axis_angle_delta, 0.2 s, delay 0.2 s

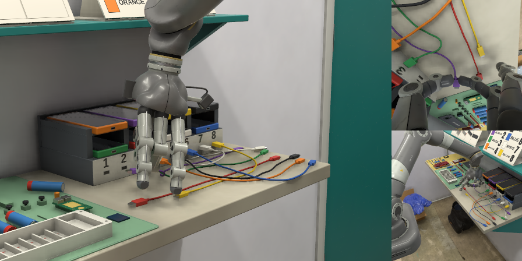R 641 369 41, 6 21 -98, -90 43 4, 8, tips 0 -18 159, 30 96 176, 0 13 160, -30 105 171. Camera -204 1061 352, 70 -68 -22, -70 -72 -1

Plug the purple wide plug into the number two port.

position: 1.5 -1.2 0.1; rotation: 0.03 0.02 -1.00 34.9; gripper: 0.0; thumb: 0.0 1.4 -0.9; index: 0.0 -0.1 0.0; middle: 0.0 -2.1 -1.3; ring: 0.0 -0.8 0.4
